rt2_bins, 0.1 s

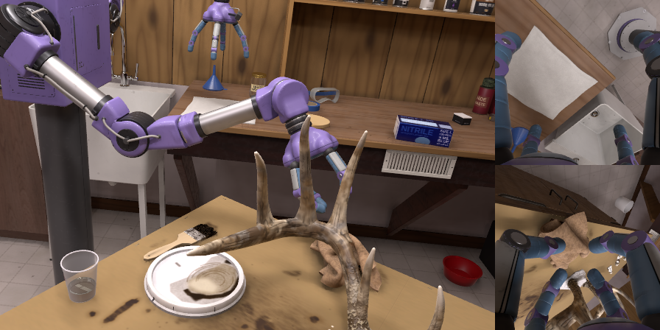R 851 -389 117, 50 -37 -78, 47 -64 61, 54, tips 0 -37 177, 36 0 176, 0 37 176, -37 0 176. L 444 406 297, 0 0 -100, 0 -100 0, 195, tips 0 110 179, 110 0 179, 0 -110 179, -110 0 179. Camera 698 -1289 583, -5 91 -41, 99 10 9

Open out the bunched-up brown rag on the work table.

0 129 126 127 119 134 135 179 128 124 130 133 128 131 128 133 130 124 128 130 128 128 128 128 128 128 0 128 128 128 128 128 128 128 128 128 128 128 128
